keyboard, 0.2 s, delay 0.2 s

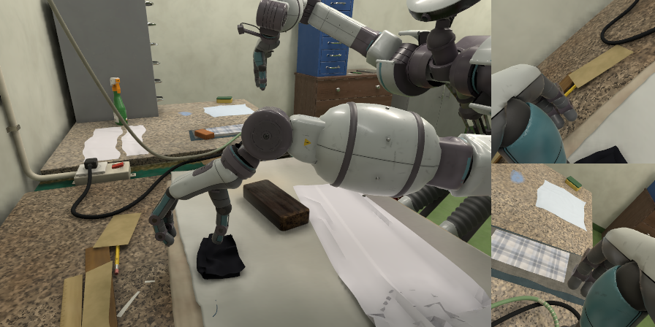R 55 169 1208, 1 100 -1, -7 1 100, 52, tips 22 21 153, 30 94 154, 6 94 154. L -105 358 526, -11 99 -1, 99 11 2, 70, tips 21 -13 153, 30 -103 155, 6 -103 154. Camera 402, -1 37 93, 100 2 0

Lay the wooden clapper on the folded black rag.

L> f6 x1
